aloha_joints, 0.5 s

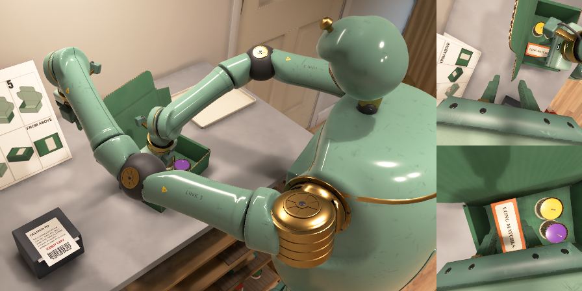R joints 95 -4 -114 67 106 -75 97, 537 50 56, 24 0 -97, -1 -100 0, 49. L joints 83 9 -36 47 102 -135 -16, 641 157 229, 6 -21 -98, -100 0 -6, 40. Torso joints 360. Base. Camera -27 719 954, 35 -65 -67, -84 -54 8
[1.451, 0.164, -0.631, 0.820, 1.787, -2.358, -0.283, 0.36, 1.659, -0.077, -1.993, 1.166, 1.843, -1.305, 1.690, 0.44, 0.360, 0.000, 0.000, 0.000]

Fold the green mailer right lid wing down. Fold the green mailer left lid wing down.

[1.450, 0.164, -0.631, 0.819, 1.787, -2.358, -0.283, 0.36, 1.658, -0.070, -1.993, 1.171, 1.838, -1.302, 1.689, 0.58, 0.360, 0.000, 0.000, 0.000]
